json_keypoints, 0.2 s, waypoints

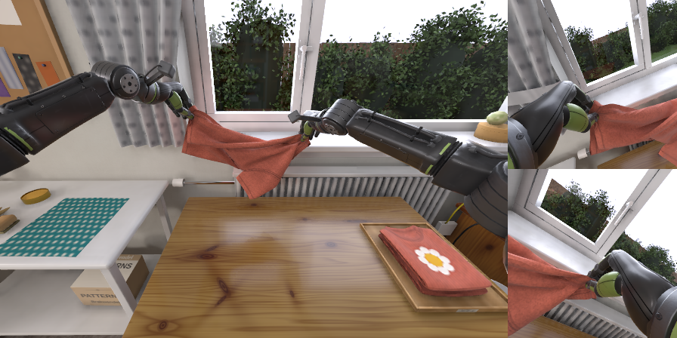R 750 -169 317, 51 9 -86, 86 -1 51, 0, tips 15 42 125, 22 53 126, 4 49 126, -12 47 122, -28 49 109. L 726 192 401, 43 -37 -82, -89 1 -46, 0, tips 15 -40 123, 22 -51 126, 3 -45 124, -12 -47 122, -28 -49 110. Base. Head 0 29. Camera 115 0 541, 88 0 -48, 0 -100 0
{"right": {"points": [689.3, -179.8, 420.2, 741.5, -168.7, 312.2, 758.7, -169.0, 322.4], "thumb": [15.0, 41.6, 124.7], "index": [22.0, 52.6, 126.4], "middle": [3.9, 48.8, 126.0], "ring": [-12.2, 46.6, 121.8], "little": [-27.6, 48.7, 109.3]}, "left": {"points": [674.5, 237.2, 499.9, 716.6, 192.3, 396.4, 734.4, 192.2, 405.6], "thumb": [14.5, -39.9, 122.9], "index": [21.7, -50.9, 125.9], "middle": [2.7, -45.5, 124.2], "ring": [-12.4, -47.1, 122.0], "little": [-27.9, -48.9, 109.6]}, "base": [0.0, 0.0, 0.000], "head": [-0.002, 0.499]}

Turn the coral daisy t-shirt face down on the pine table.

{"right": {"points": [689.1, -179.7, 420.4, 741.0, -168.6, 312.3, 758.5, -168.9, 322.6], "thumb": [21.4, 84.3, 98.5], "index": [18.1, 26.0, 113.2], "middle": [5.4, 35.4, 118.4], "ring": [-12.2, 47.3, 121.8], "little": [-27.6, 49.6, 109.2]}, "left": {"points": [674.2, 237.4, 500.1, 716.4, 192.5, 396.6, 734.1, 192.4, 405.8], "thumb": [21.1, -76.7, 101.0], "index": [17.9, -24.0, 111.5], "middle": [5.6, -36.1, 118.7], "ring": [-12.4, -47.2, 122.1], "little": [-27.7, -49.3, 109.6]}, "base": [0.0, 0.1, 0.000], "head": [-0.003, 0.501]}
